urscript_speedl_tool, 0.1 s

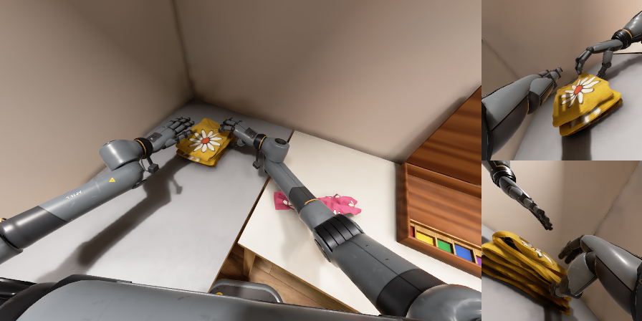R -57 523 548, -66 61 43, -51 -79 34, 56, tips 17 11 124, 27 83 125, 6 84 125, -16 82 121. L -225 499 467, 25 89 38, -39 45 -80, 28, tips 58 -103 74, 33 -143 97, 6 -153 101, -22 -145 97. Base. Camera 1371, 0 78 63, 100 0 0

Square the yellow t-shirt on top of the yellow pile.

speedl(in_tool([0.002, 0.008, -0.004, 0.00, 0.00, 0.00]), a=5) # right
rq_move(117) # right
set_thumb([0.001, 0.018, 0.000]) # right
set_index([0.000, 0.000, 0.000]) # right
set_middle([0.000, 0.009, 0.000]) # right
set_ring([0.001, -0.032, 0.000]) # right
speedl(in_tool([0.000, 0.000, 0.000, 0.00, 0.00, 0.00]), a=5) # left
rq_move(181) # left
set_thumb([0.000, 0.000, 0.000]) # left
set_index([0.000, 0.000, 0.000]) # left
set_middle([0.000, 0.000, 0.000]) # left
set_ring([0.000, 0.000, 0.000]) # left
set_base([0.000, 0.000, 0.00])
